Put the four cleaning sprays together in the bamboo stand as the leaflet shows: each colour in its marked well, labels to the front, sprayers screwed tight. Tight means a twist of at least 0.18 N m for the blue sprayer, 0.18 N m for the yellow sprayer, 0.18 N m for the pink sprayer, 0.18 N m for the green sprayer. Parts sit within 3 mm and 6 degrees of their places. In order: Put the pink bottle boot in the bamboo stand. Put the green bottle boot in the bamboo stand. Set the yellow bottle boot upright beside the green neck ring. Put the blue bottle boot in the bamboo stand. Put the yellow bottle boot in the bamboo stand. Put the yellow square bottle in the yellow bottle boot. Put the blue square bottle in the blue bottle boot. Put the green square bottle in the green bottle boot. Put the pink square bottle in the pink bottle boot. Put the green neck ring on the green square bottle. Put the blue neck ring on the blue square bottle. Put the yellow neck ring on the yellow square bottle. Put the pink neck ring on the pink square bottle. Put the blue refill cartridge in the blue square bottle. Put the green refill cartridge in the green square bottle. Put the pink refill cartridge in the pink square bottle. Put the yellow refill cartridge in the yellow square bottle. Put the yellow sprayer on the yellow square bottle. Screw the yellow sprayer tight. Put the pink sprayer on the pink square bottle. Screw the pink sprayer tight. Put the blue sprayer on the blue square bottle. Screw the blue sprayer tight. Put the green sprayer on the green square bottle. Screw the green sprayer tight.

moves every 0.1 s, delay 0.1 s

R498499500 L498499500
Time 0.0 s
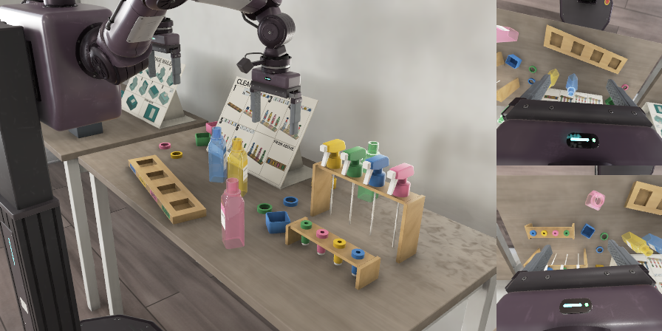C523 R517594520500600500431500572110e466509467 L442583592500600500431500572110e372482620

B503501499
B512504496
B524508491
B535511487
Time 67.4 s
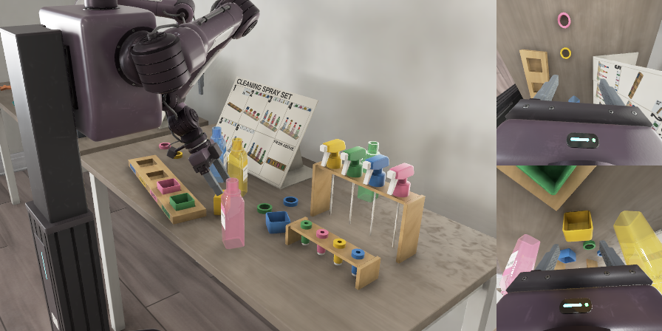C523 R484653561549586489520501598078e494535559 L448616670500600500588500548080e378531655

R500500498
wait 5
R500500498
hold
hold
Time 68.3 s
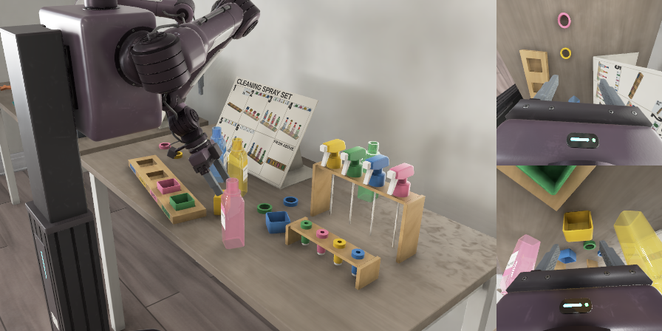C523 R485653561549587489520500598078e494535558 L448616670500600500588500548080e378532655

hold
R498504499e500507501
R497510499501500500500e501515502
R498517499e504523502
R499522499e508530500
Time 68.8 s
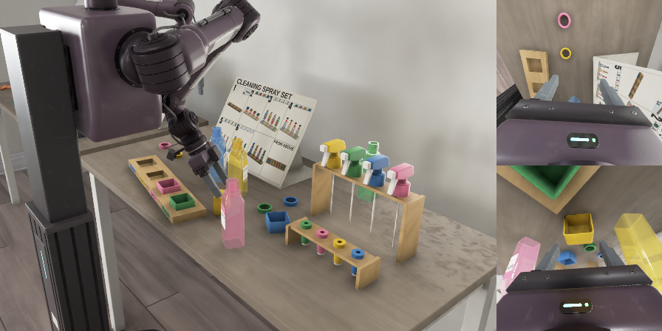C523 R484656561549587490520500598078e495541559 L448616670500600500588500548080e378532655

R500523499e507532499
R500522498e503525500
R500516498
R499509499
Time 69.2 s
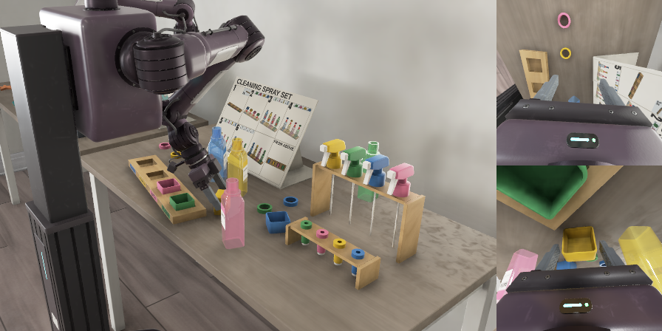C523 R484665561549587490520500598078e497550559 L449616670500600500588500548080e378532655

hold
R500500499
hold
hold
R500500499500500500476
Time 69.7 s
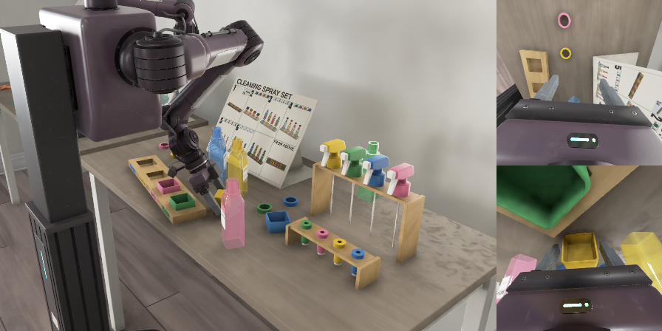C523 R484668561549587490520500598078e496552559 L448616670500600500588500548080e378532655

hold
hold
hold
hold
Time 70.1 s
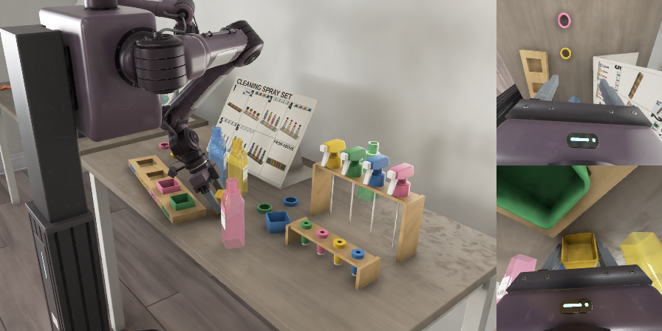C523 R484668561549587490520500598058e496552559 L448616670500600500588500548080e378532655

hold
R499497498
R500487498500500500494
R500477499
R500472499
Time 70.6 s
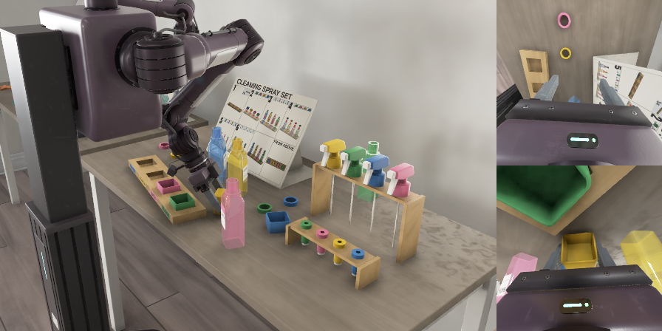C523 R484665561549587490520500598058e497551559 L448616670500600500588500548080e378532655

R501473499
R502482499501502504500
R502491499502504508500
R502497499503505510500
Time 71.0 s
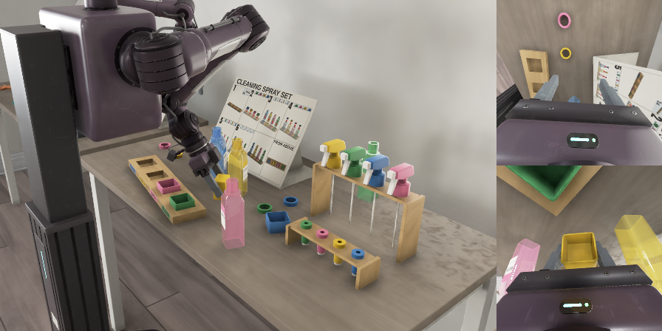C523 R484655561547588490521500598058e501542555 L448616670500600500588500548080e378532655

R500499499504505512500
R499500500505505512500
R499500500505506512500
R499499499504506512500
